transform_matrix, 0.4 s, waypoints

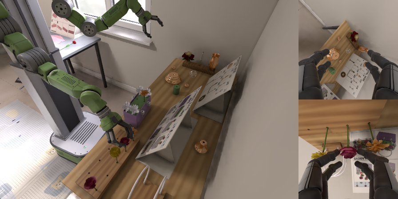R 670 -235 888, 66 -16 -73, 23 97 0, 41, tips 18 -28 147, 18 30 147, -18 24 146, -18 -25 146. L 511 538 1095, 53 41 -74, 58 46 67, 95, tips 18 56 147, 18 -55 147, -18 -55 147, -18 55 147. Base. Camera 909 -557 1535, -26 66 -70, 92 38 2
right matrix: -0.712 0.228 0.664 0.670 0.167 0.974 -0.156 -0.235 -0.682 0.000 -0.731 0.888; gripper: 0.041; thumb: 0.018 -0.028 0.147; index: 0.018 0.030 0.147; middle: -0.018 0.024 0.146; ring: -0.018 -0.025 0.146
left matrix: -0.619 0.581 0.528 0.511 0.785 0.463 0.411 0.538 -0.006 0.669 -0.743 1.095; gripper: 0.095; thumb: 0.018 0.056 0.147; index: 0.018 -0.055 0.147; middle: -0.018 -0.055 0.147; ring: -0.018 0.055 0.147
base: 0.000 0.000 0.000

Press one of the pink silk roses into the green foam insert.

right matrix: -0.712 0.228 0.664 0.670 0.168 0.974 -0.155 -0.236 -0.682 0.001 -0.732 0.888; gripper: 0.024; thumb: 0.018 -0.013 0.142; index: 0.018 0.009 0.141; middle: -0.018 0.007 0.140; ring: -0.018 -0.007 0.140
left matrix: -0.619 0.581 0.528 0.511 0.785 0.463 0.412 0.538 -0.005 0.670 -0.743 1.095; index: 0.018 -0.056 0.147; ring: -0.018 0.056 0.147
